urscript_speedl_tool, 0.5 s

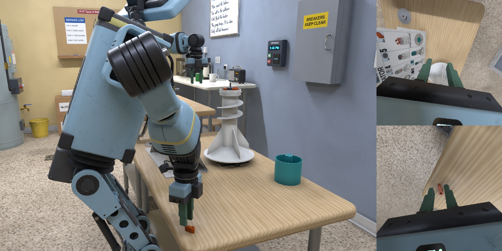R -9 454 740, 0 100 0, 46 0 89, 25. L 43 138 1556, 1 100 0, 96 0 27, 37. Base. Camera 494, 0 24 97, 100 1 0

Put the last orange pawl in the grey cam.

speedl(in_tool([0.000, 0.000, 0.000, 0.00, 0.00, 0.00]), a=5) # right
rq_move(197) # right
speedl(in_tool([0.131, -0.110, 0.129, 0.00, -0.11, -0.06]), a=5) # left
rq_move(159) # left
set_base([0.000, 0.000, 0.000])
